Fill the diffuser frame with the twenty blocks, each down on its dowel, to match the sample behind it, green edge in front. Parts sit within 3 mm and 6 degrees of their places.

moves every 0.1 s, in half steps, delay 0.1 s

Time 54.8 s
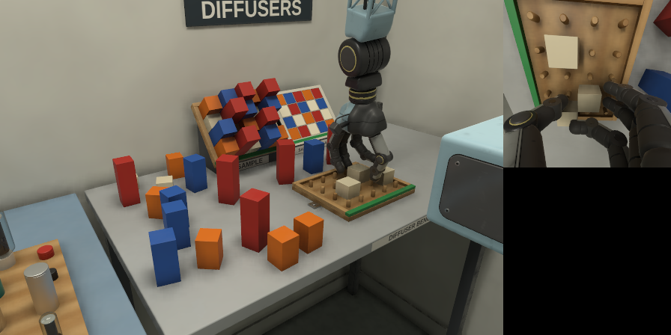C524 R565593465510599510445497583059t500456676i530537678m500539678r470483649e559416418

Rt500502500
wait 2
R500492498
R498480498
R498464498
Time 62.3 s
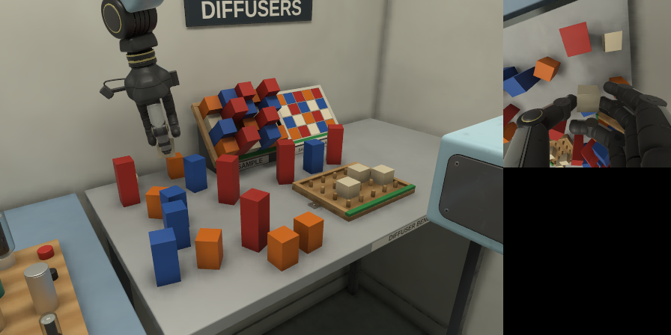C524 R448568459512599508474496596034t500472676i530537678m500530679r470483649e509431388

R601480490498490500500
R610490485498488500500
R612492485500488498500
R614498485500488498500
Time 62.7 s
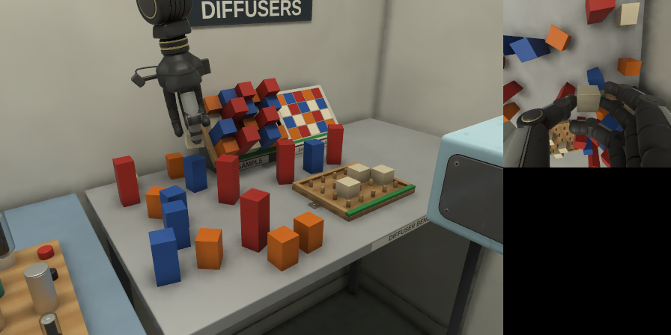C524 R469564457511599508467496594034t500472676i530537678m500530679r470483649e520417386

R612504485498488500500
R610502484498486500500
R608496484498486500500
R608494482498488500500
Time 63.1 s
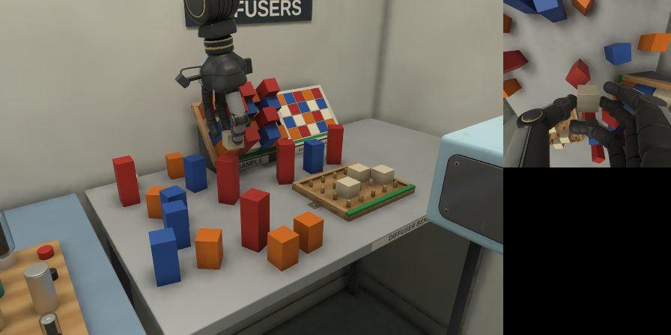C524 R494564453509599509457496590034t500472676i530537678m500529679r470483649e532407387

R611496487498488498500
R615500489500488498500
R615502489500488500500
R607500490498490500500
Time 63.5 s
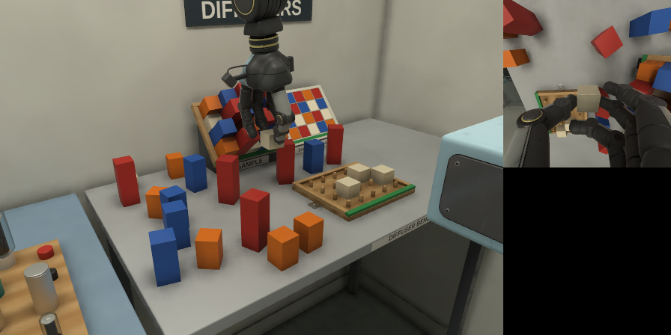C524 R514564451509599510450496587034t500472676i530537678m500529679r470483649e544400387

R597500496498492500500
R581510496498492498500
R563524495500494498500
R542544495
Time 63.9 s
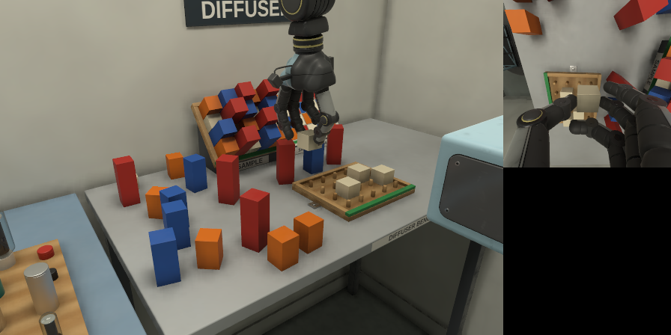C524 R533565450508599509445497583034t500472676i530537678m500529679r470483649e552397390

R526558496500498500500
R514562497
R506558498
R502544500
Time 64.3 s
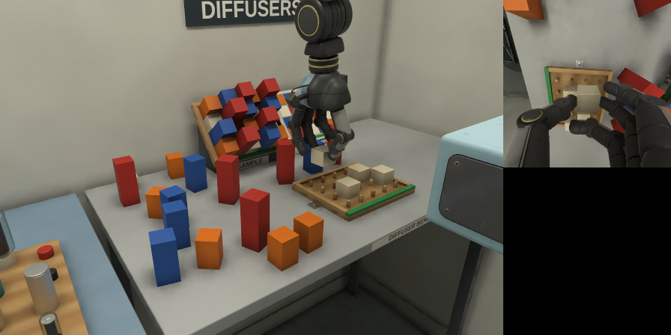C524 R538576449508599509443497582034t500472676i530537678m500529679r470483649e549404398

R502532500
R502516498
hold
hold
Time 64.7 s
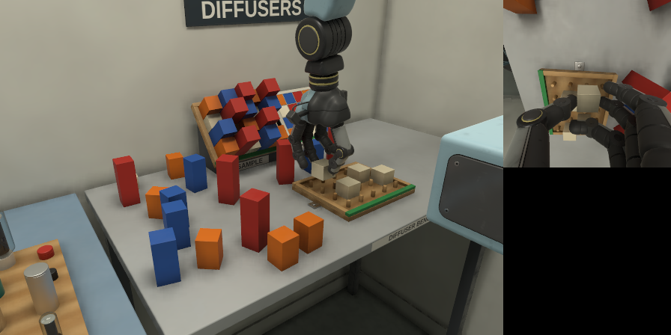C524 R538582449508599509444497582034t500472676i530537678m500529679r470483649e547407400

hold
R500504498504500500500
R498510498508500501500
R496514496508500501500
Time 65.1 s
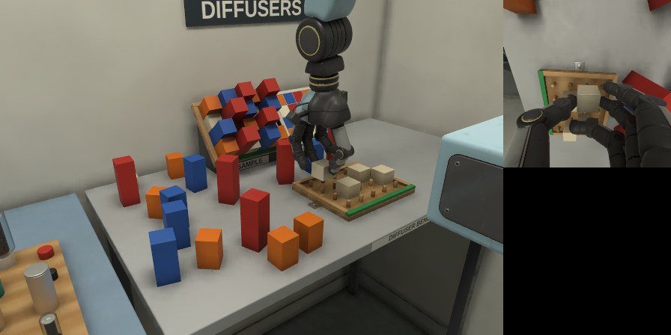C524 R539583449508599511444495582034t500472676i530537678m500529679r470483649e545407399

R498516500
R500516500
R502518502
R500516500
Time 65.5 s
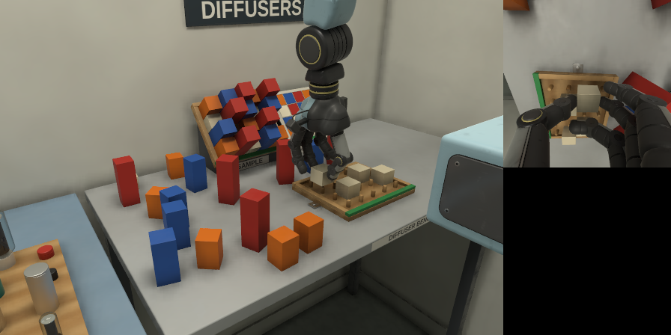C524 R538586449508599514444493582034t500472676i530537678m500529679r470483649e542410400

R500514500
R500512500
R502514498
R502518500
